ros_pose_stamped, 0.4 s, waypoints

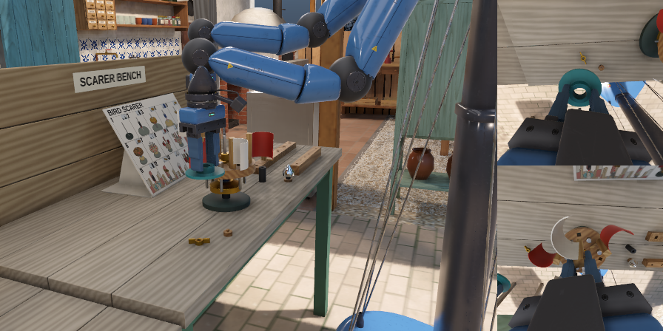R 618 80 254, 1 1 -100, 3 -100 -1, 19. L 530 370 205, 0 0 -100, -42 -91 0, 40. Base. Camera 241 1270 464, 20 -94 -27, -98 -20 -2
right_pose: {position: {x: 0.6182, y: 0.0802, z: 0.2542}, orientation: {x: -1.000, y: -0.014, z: -0.007, w: 0.003}}
right_gripper: {position: 0.0190}
left_pose: {position: {x: 0.5297, y: 0.3702, z: 0.2049}, orientation: {x: 0.976, y: -0.218, z: 0.000, w: 0.001}}
left_gripper: {position: 0.0398}
base: {forward: 0.0000, left: 0.0000, turn_left: 0.000}

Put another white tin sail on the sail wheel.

right_pose: {position: {x: 0.6200, y: 0.0794, z: 0.2192}, orientation: {x: -1.000, y: -0.014, z: -0.010, w: 0.006}}
right_gripper: {position: 0.0080}
left_pose: {position: {x: 0.5297, y: 0.3697, z: 0.2052}, orientation: {x: 0.976, y: -0.218, z: 0.000, w: 0.001}}
left_gripper: {position: 0.0294}
base: {forward: -0.0001, left: -0.0002, turn_left: 0.000}
